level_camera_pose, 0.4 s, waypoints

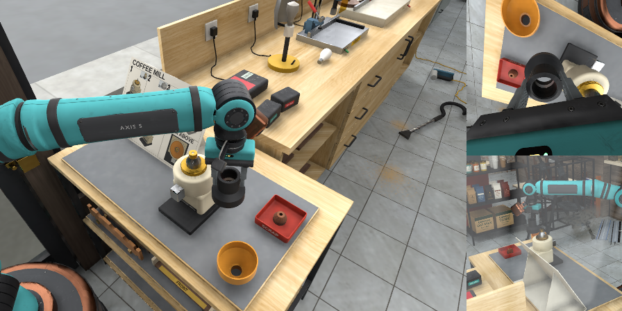R 13 569 510, 0 100 -1, -100 1 5, 57. Camera 807, 3 69 73, 100 -4 0
R503642377500600499400501505057

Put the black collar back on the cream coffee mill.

R498627383500600500420500441048
